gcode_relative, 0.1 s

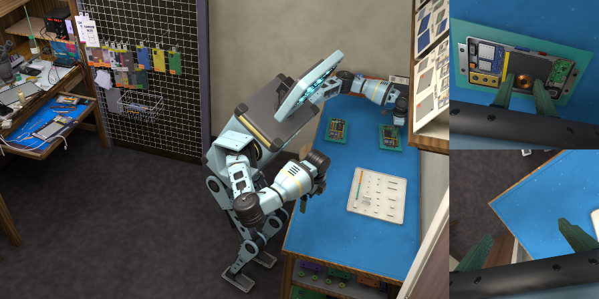R 389 -212 1057, 0 0 -100, 0 100 0, 110. L 432 636 889, 0 0 -100, -42 91 0, 33. Base. Camera 850 -1358 2329, -47 60 -65, 79 61 0

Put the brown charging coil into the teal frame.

T2 G91 G1 X-0.2 Y0.4 Z2.0 A0.0 B0.0 C0.0 S33.0
